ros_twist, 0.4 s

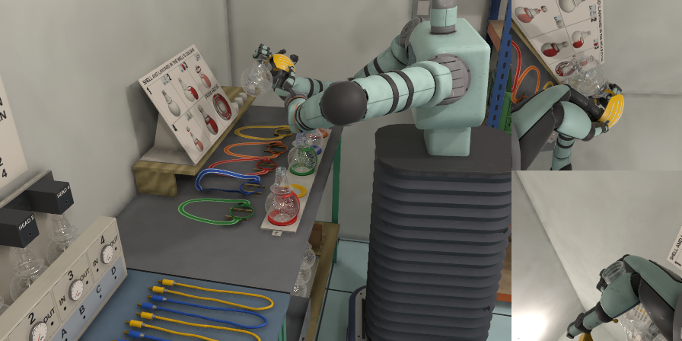R 501 -48 1226, -32 69 65, 93 9 36, 23, tips 13 -9 104, 17 29 61, 5 25 61. L 429 36 1180, -15 -79 60, -76 48 45, 0, tips 12 -34 104, 20 -41 105, 4 -43 105. Base. Camera 261 1410 1596, 18 -87 -47, -98 -18 -5

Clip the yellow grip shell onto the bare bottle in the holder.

right_twist: {linear: {x: 0.000, y: 0.000, z: 0.000}, angular: {x: 0.00, y: 0.00, z: 0.00}}
right_gripper: {position: 0.025}
right_thumb: {thumb_x: 0.000, thumb_y: 0.000, thumb_z: 0.000}
right_index: {index_x: 0.000, index_y: 0.000, index_z: 0.000}
right_middle: {middle_x: 0.000, middle_y: 0.000, middle_z: 0.000}
left_twist: {linear: {x: 0.017, y: -0.008, z: -0.016}, angular: {x: -0.21, y: 0.13, z: 0.05}}
left_gripper: {position: 0.000}
left_thumb: {thumb_x: 0.000, thumb_y: 0.000, thumb_z: 0.000}
left_index: {index_x: 0.000, index_y: 0.000, index_z: 0.000}
left_middle: {middle_x: 0.000, middle_y: 0.000, middle_z: 0.000}
cmd_vel: {linear: {x: 0.000, y: 0.000}, angular: {z: 0.000}}
